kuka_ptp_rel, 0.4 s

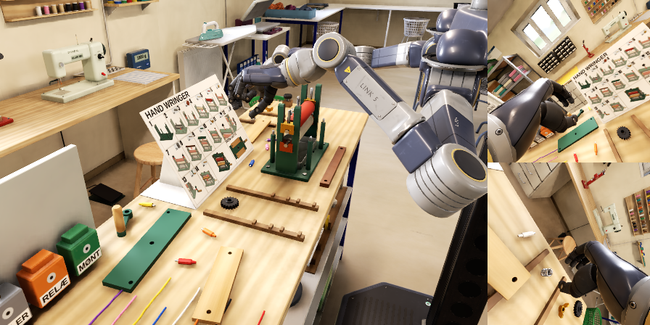R joints 26 77 -72 34 53 -49 -9, 757 -323 93, 9 -33 -94, 97 26 0, 40, tips 15 19 125, 21 74 126, 4 74 126, -12 75 122, -28 77 109. L joints 88 79 -61 116 67 -64 25, 490 356 313, 43 0 -90, -90 0 -43, 24, tips 15 -27 124, 23 -66 125, 6 -67 125, -10 -40 66, -21 -39 60. Torso joints 608. Base. Camera 158 1096 600, 37 -81 -47, -91 -41 0

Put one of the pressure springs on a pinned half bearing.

R: PTP_REL {A1 -0.37, A2 -0.80, A3 0.48, A4 -1.36, A5 0.93, A6 1.24, A7 -2.90}
R: GRIP(39.6)
L: GRIP(24.8)
